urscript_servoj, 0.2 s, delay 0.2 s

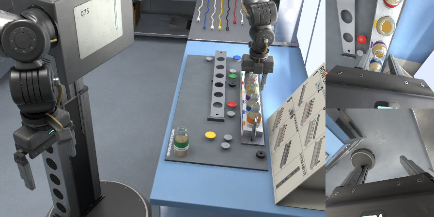R joints -18 125 18 118 -71 27 133, 394 -487 319, 0 0 -100, 0 -100 0, 110. L joints 104 43 -125 95 -64 8 75, 537 371 117, 0 0 -100, 91 41 0, 48. Torso joints 813. Base. Camera 935 -886 915, -44 69 -58, 84 54 0
servoj([-0.3165, 2.1756, 0.3180, 2.0519, -1.2326, 0.4729, 2.3282]) # right
rq_move(0) # right
servoj([1.8073, 0.7430, -2.1810, 1.6523, -1.1102, 0.1342, 1.3137]) # left
rq_move(143) # left
set_torso([0.813])
set_base([0.000, 0.000, 0.0000])

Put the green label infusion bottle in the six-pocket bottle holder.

servoj([-0.3165, 2.1750, 0.3169, 2.0497, -1.2329, 0.4732, 2.3254]) # right
servoj([1.8886, 0.7149, -2.1622, 1.7474, -1.1586, 0.1661, 1.4227]) # left
set_base([0.000, 0.000, -0.0005])
